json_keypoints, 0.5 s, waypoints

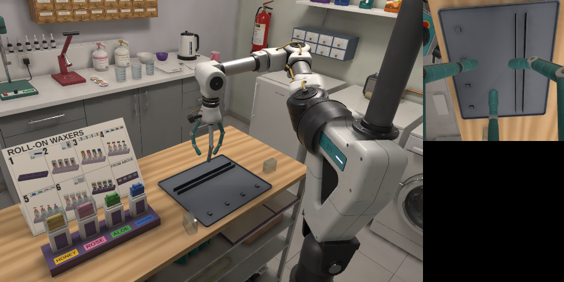R 262 -448 197, 0 0 -100, 2 -100 0, 51, tips 0 -32 199, 28 16 200, -28 16 199. Base. Camera 395 517 811, -13 -86 -49, -99 11 6
{"arm": {"points": [262.0, -447.3, 317.4, 261.0, -412.1, 197.3, 262.6, -483.5, 197.6], "thumb": [0.0, -32.4, 199.2], "index": [27.6, 16.1, 199.6], "middle": [-27.9, 16.0, 199.0]}, "base": [0.0, 0.0, 0.000]}

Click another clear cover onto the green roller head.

{"arm": {"points": [69.5, -543.2, 297.3, 68.8, -507.9, 177.2, 69.8, -579.4, 177.4], "thumb": [0.0, -31.6, 199.2], "index": [26.9, 16.0, 199.7], "middle": [-27.3, 15.5, 199.0]}, "base": [-0.1, -0.2, 0.000]}
